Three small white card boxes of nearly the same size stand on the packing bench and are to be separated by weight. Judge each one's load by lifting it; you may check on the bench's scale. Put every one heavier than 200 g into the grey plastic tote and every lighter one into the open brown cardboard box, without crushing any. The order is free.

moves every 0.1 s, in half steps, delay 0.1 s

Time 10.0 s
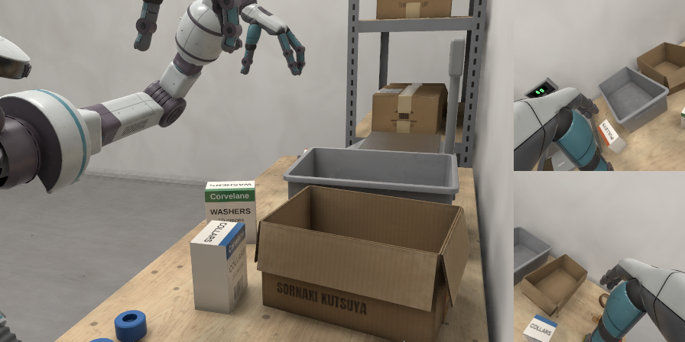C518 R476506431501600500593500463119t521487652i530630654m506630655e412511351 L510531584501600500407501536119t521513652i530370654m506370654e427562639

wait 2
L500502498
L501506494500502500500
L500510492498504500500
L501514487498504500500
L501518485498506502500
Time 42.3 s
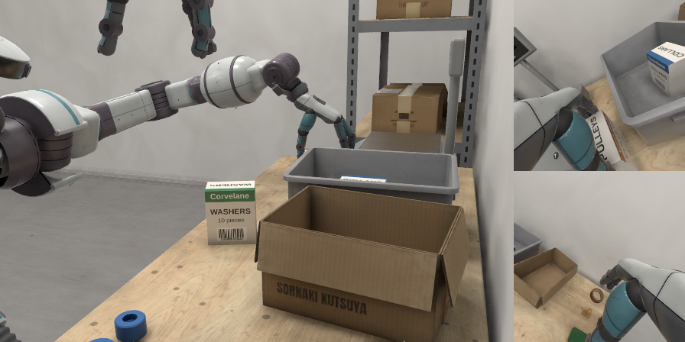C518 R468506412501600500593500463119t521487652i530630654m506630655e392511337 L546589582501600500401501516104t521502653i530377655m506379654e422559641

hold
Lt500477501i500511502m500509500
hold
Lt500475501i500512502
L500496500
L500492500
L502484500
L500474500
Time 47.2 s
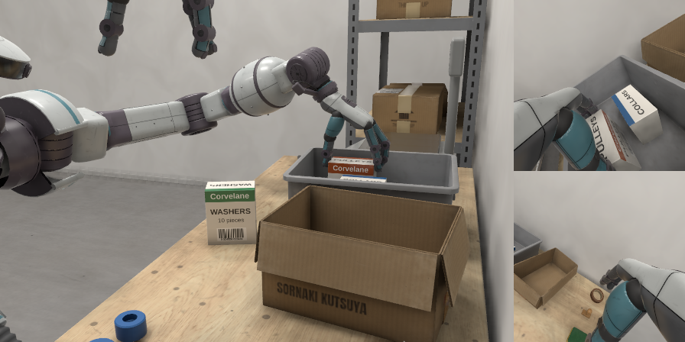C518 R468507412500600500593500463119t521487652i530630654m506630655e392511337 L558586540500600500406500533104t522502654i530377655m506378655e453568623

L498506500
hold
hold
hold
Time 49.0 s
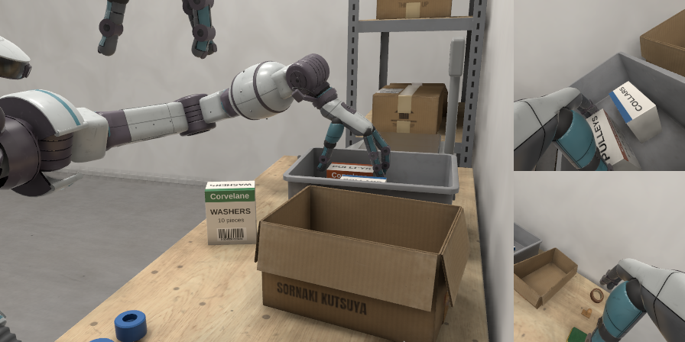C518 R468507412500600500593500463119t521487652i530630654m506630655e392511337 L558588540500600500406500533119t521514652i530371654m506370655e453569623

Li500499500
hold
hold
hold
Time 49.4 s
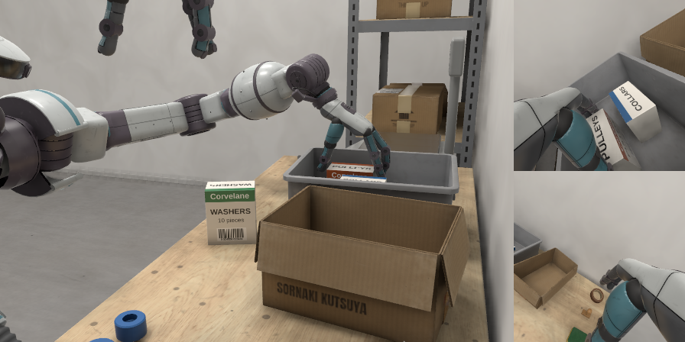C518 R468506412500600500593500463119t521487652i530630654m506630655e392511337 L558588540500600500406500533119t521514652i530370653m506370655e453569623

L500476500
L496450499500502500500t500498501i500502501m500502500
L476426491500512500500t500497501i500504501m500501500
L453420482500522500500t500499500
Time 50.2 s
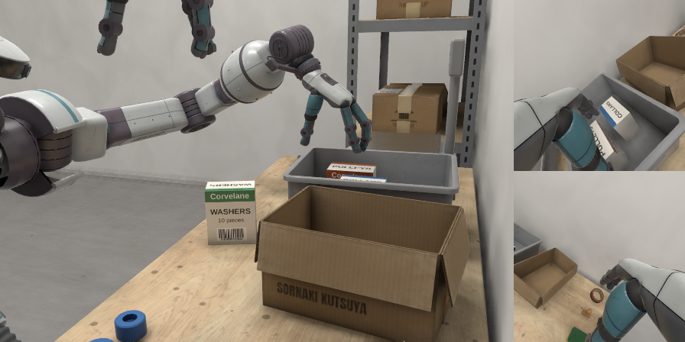C518 R468506412500600500593500463119t521487652i530630654m506630655e392511337 L541569534501600500419500558114t522509653i530376655m506372655e451565625

L427504477498538502500i500501499m500505500
L429506476498540502500t500497500e475492518
L431508476498540502500i500502499m500505500e479492515
L431508476498538502500t500498500i500501500m500501500e482494512
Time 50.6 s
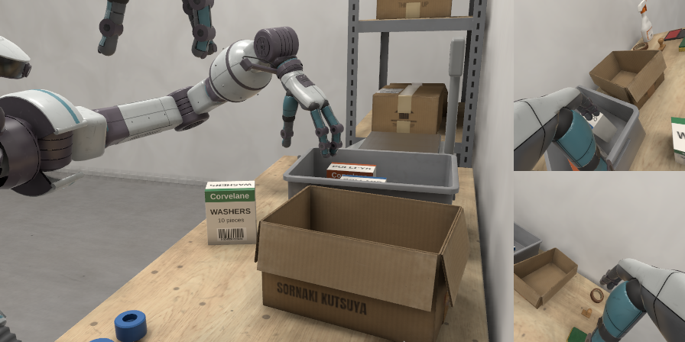C518 R468506412501600500593500463119t521487652i530630654m506630655e392511337 L526570529501600500439501579107t522505654i530378655m506377655e446564629

L431510476498538502500t499501500i500501500m500501500e482498512
L431508476498540502500t499498500i500504500m500503500
L429508476500538502500t500497500i500505500m500505500
L427510477501538504500i500505500m500505500
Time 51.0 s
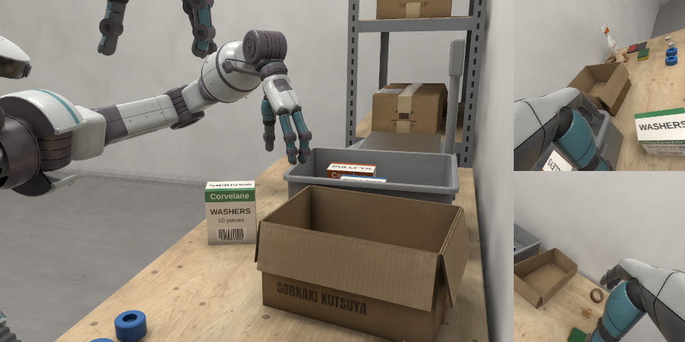C518 R468506412500600500593500463119t521487652i530630654m506630655e392511337 L511572524501600500463500593101t521503654i529383655m506381655e442564631

L425510473499538504500t500498499m500504500
L420512472498538502500t500498499i500503500m500504500
L416520471498538502500t500497500i500503500
L416528471499536504500i500502500m500501500
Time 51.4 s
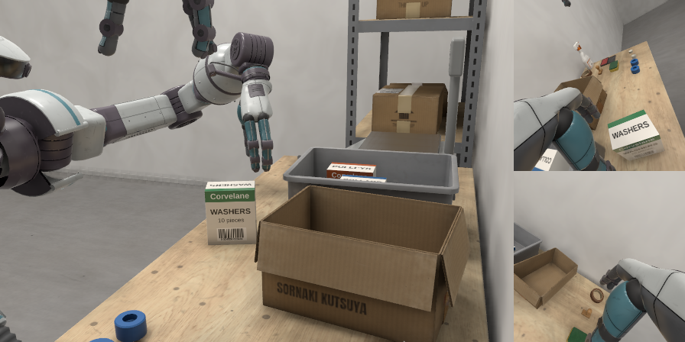C518 R468507412500600500593500463119t521487652i530630654m506630655e392511337 L495574518501600500489500599093t522500653i529386655m506386655e441564632

L434536478501524504500t500493501i500505501m500502500
L458538487500512502500t499500500i501500500m499500500
L480526494t500496500i500503500m500502500
L494512499498502502500t500493500i500505500m500503500
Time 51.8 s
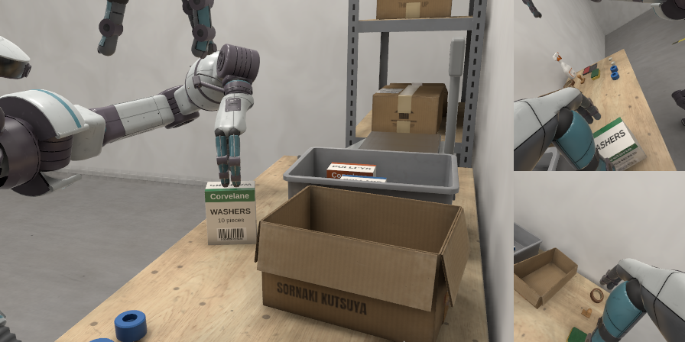C518 R468506412500600500593500463119t521487652i530630654m506630655e392511337 L485581515501600500501500600088t521496654i530389655m506387655e438564633

Lt501489500i500507500m500505499
L502500500t500503500i500496500m500499500
hold
hold
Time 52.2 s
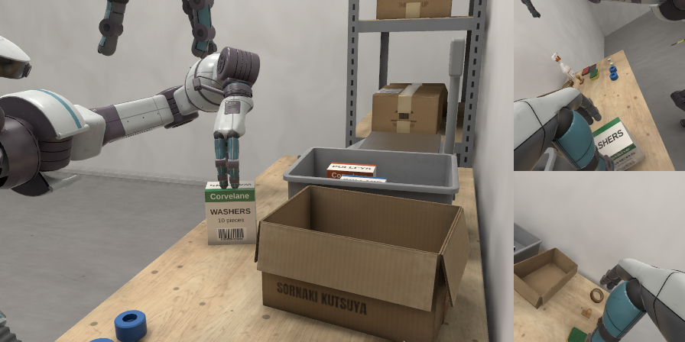C518 R468506412500600500593500463119t521487652i530630654m506630655e392511337 L485581515500600500501500600085t521494654i530389655m506388654e438564633

L500522500t500501499i500500499m500501500
L500546500t500501500i500501500
L498558500t500497500i500504500m500505500
L500556500t500496500i500506500m500505500
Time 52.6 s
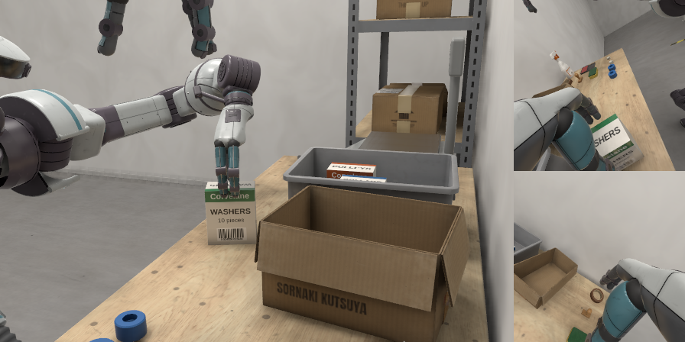C518 R468506412500600500593500463119t521487652i530630654m506630655e392511337 L485589514500600500501500600086t521496654i530389655m506390655e436564635

L500546500t500497500i500505500m500505500
L498534500t500497500i500503500m500503500
L498516500t500496500
L500504500t500497500i500502500
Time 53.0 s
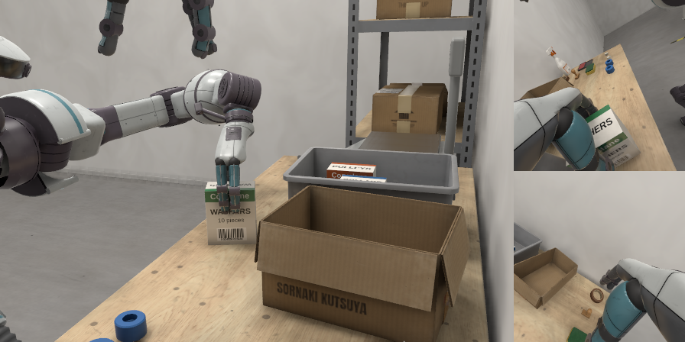C518 R468506412500600500593500463119t521487652i530630654m506630655e392511337 L485596514500600500502500600076t522491654i530395655m506395655e434564636

Lt500501500i500501500
Lt500498500i500504500m500504500
Lt500496500i500505500m500505500
Li500505500m500505500
Lt500496500i500505500m500505500
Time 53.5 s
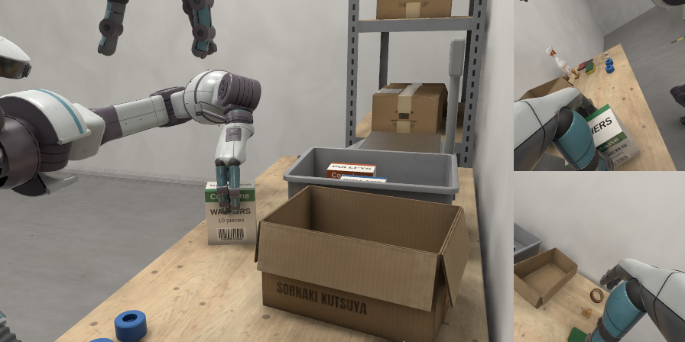C518 R468506412500600500593500463119t521487652i530630654m506630655e392511337 L485596514500600500501500600068t522488654i530399655m506399655e434564636

Lt500496500i500505500m500505500
Lt500496500i500501500m500505500
Lt500497500i500502500m500501500
Lt500492499i500505499m500501499
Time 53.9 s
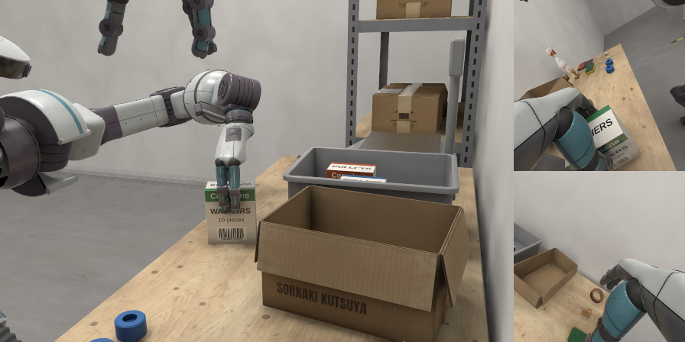C518 R468506412500600500593500463119t521487652i530630654m506630655e392511337 L485596514500600500501500600063t522486654i530402655m506402655e434564636

Lt500487499i500508499m500503499
hold
Lt501486499i500509499m500506499
L500494500i500510499
L500484500m500506499
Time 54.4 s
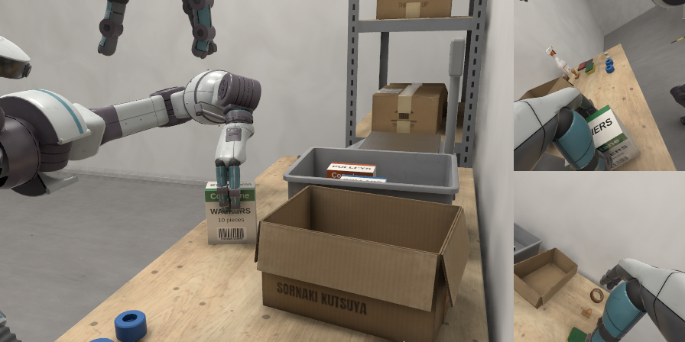C518 R468506412500600500593500463119t521487652i530630654m506630655e392511337 L485596514500600500501500600061t521484653i530403654m506403654e434564636

L500472500i500509499
L500462500
L500460500
L500464500
